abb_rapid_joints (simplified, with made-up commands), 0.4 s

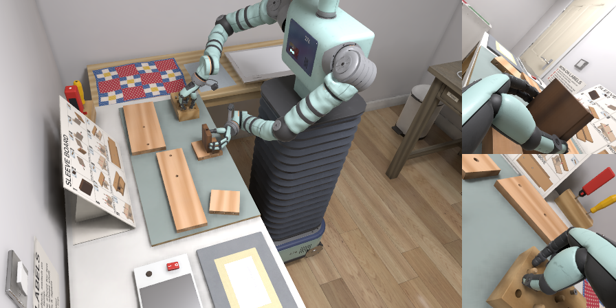R joints 34 54 -56 116 46 -84 94, 436 -203 932, 0 0 -100, 100 -2 0, 8, tips 13 25 105, 13 53 105, 5 37 63. L joints 36 -6 -84 55 21 -157 -86, 418 14 934, 100 1 7, 1 -100 -2, 64, tips 14 2 104, 17 -74 105, 3 -75 105. Torso joints 370. Base. Camera 746 980 1867, -29 -65 -70, -93 36 5
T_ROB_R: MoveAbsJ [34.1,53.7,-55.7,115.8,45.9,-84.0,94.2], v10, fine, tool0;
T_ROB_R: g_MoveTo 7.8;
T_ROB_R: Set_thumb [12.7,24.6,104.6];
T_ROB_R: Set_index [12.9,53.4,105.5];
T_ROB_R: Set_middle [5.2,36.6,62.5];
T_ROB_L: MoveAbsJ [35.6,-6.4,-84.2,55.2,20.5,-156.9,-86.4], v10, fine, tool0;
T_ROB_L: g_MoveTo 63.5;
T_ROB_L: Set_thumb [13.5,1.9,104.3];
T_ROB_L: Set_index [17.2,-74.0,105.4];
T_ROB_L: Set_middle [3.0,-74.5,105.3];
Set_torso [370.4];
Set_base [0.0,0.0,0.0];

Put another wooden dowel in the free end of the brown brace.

T_ROB_R: g_MoveTo 0.0;
T_ROB_R: Set_thumb [12.7,30.6,104.6];
T_ROB_R: Set_index [13.4,47.1,105.5];
T_ROB_R: Set_middle [5.1,36.6,62.2];
T_ROB_L: MoveAbsJ [35.7,-6.4,-84.3,55.0,20.6,-156.9,-86.4], v10, fine, tool0;
T_ROB_L: g_MoveTo 49.0;
T_ROB_L: Set_thumb [11.5,-37.1,99.3];
T_ROB_L: Set_index [17.2,-47.9,101.6];
T_ROB_L: Set_middle [3.9,-60.5,102.5];
Set_base [0.1,0.0,0.0];
